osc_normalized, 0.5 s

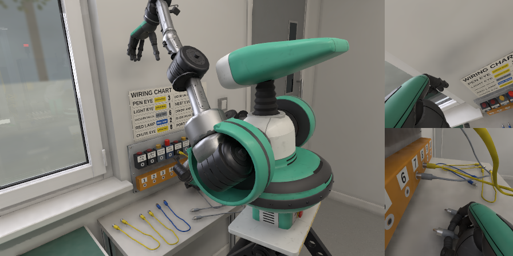R 506 -248 16, 45 -21 -87, -45 -89 -2, 2, tips 17 35 106, 18 59 108, 6 45 63, -10 42 57, -22 42 51. L 515 -20 690, 3 0 -100, -100 0 -3, 96, tips 15 12 123, 21 -106 124, 4 -106 125, -13 -107 122, -28 -104 102. Base. Camera -227 649 666, 60 -75 -27, -79 -61 -5

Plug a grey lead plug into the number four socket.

[0.071, 0.293, 0.093, 0.107, 0.061, 0.302, 1.00, 0.000, 0.000, 0.000, 0.000, 0.000, 0.000, 0.000, 0.000, 0.000, -0.007, 0.004, -0.007, 0.000, 0.000, 0.000, 0.000, 0.000, 0.000, 0.000, 0.000, 0.000, -1.00, 0.000, 0.000, 0.000, 0.000, 0.000, 0.000, 0.000, 0.000, 0.000, 0.000, 0.000, 0.000, 0.000, 0.000, 0.000, 0.000, 0.000, 0.000]
